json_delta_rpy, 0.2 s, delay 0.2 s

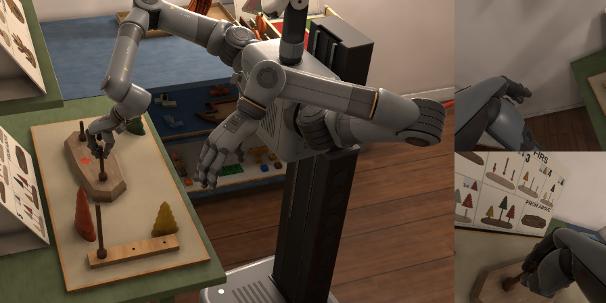R 532 -190 147, 1 2 -100, 70 -71 0, 0, tips 17 37 123, 24 56 125, 6 50 124, -14 42 57. L 415 315 417, 0 0 -100, -96 -28 0, 96, tips 17 13 122, 29 -106 123, 6 -107 125, -18 -107 121. Camera 964 1304 1297, -40 -70 -59, -89 46 5

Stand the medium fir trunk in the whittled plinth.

{"right": {"position": {"x": -0.9, "y": -0.6, "z": -1.0}, "rotation": {"roll": -0.2, "pitch": 0.2, "yaw": -23.9}}, "left": {"position": {"x": 0.2, "y": -0.2, "z": 0.0}}}
